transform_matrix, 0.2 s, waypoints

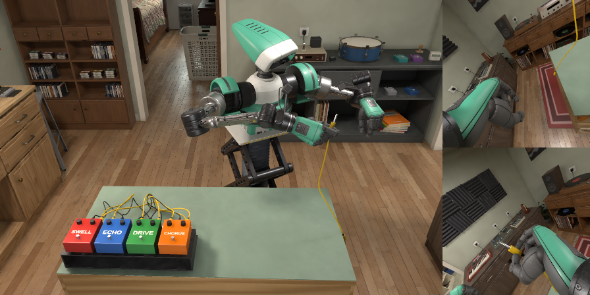R 619 -73 417, -4 95 -32, 100 5 0, 2, tips 17 34 106, 18 58 107, 6 45 62, -10 42 56, -22 42 51. L 482 216 261, 7 -9 -99, -99 9 -8, 12, tips 15 -28 124, 15 -66 125, 7 -43 74, -10 -40 66, -21 -39 59. Base. Camera 1419 -800 992, -79 32 -53, 40 92 -3
right matrix: -0.012 0.999 -0.045 0.619 0.315 0.047 0.948 -0.073 0.949 -0.003 -0.315 0.417; gripper: 0.002; thumb: 0.017 0.034 0.106; index: 0.018 0.058 0.107; middle: 0.006 0.045 0.062; ring: -0.010 0.042 0.056; little: -0.022 0.042 0.051
left matrix: -0.093 -0.993 0.074 0.482 -0.992 0.086 -0.093 0.216 0.086 -0.082 -0.993 0.261; gripper: 0.012; thumb: 0.015 -0.028 0.124; index: 0.015 -0.066 0.125; middle: 0.007 -0.043 0.074; ring: -0.010 -0.040 0.066; little: -0.021 -0.039 0.059
base: 0.000 0.000 0.000

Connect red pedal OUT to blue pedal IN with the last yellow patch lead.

right matrix: -0.006 1.000 -0.010 0.619 0.267 0.012 0.964 -0.071 0.964 0.003 -0.267 0.458; gripper: 0.000; thumb: 0.018 0.041 0.102; index: 0.020 0.051 0.104; ring: -0.011 0.042 0.057
left matrix: -0.093 -0.993 0.070 0.487 -0.989 0.083 -0.124 0.207 0.117 -0.081 -0.990 0.256; gripper: 0.014; thumb: 0.015 -0.026 0.124; index: 0.015 -0.067 0.125; middle: 0.007 -0.044 0.073; little: -0.021 -0.039 0.058
